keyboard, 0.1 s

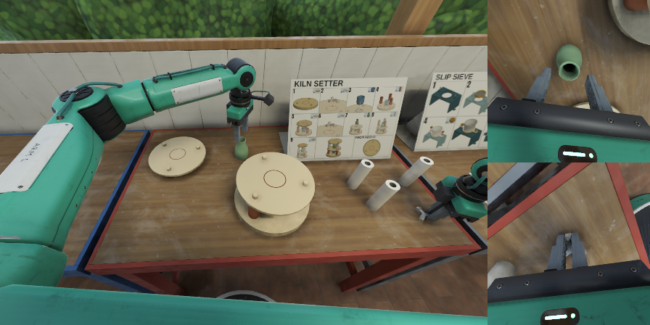R 573 512 262, 0 100 0, -33 0 -94, 9. L -10 411 535, 0 100 0, -41 0 -91, 54. Base. Camera 1347, 0 73 69, 100 0 0

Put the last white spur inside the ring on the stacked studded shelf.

R> r5 x9
